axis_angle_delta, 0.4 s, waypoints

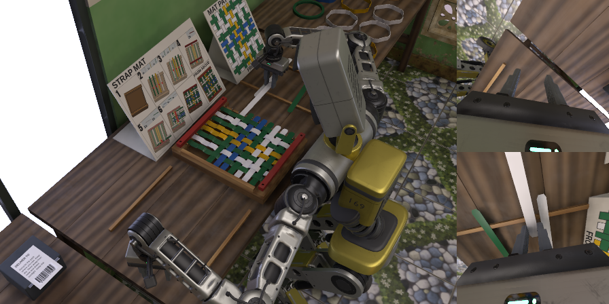R 440 -299 52, 0 0 -100, 100 3 0, 18. L 257 537 106, 0 0 -100, 88 48 0, 50. Base. Camera -202 878 1206, 38 -53 -76, -82 -58 0

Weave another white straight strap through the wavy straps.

right position: 0.1 1.1 -0.1; gripper: 1.4
base: 0.0 0.0 0.0
